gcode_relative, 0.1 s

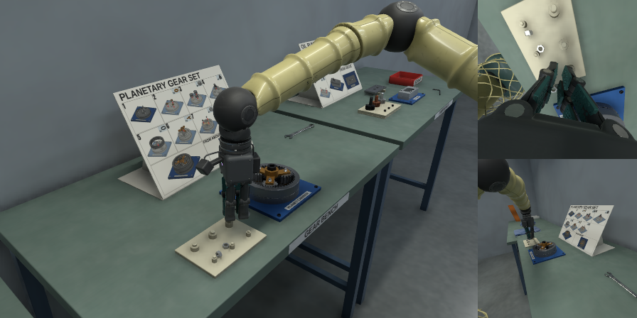R 699 92 70, 0 0 -100, 77 -64 0, 12. Base. Camera 292 634 530, 53 -72 -44, -81 -59 0

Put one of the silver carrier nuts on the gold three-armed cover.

G91 G1 X0.4 Y-8.7 Z7.5 A0.0 B0.2 C7.8 S0.0
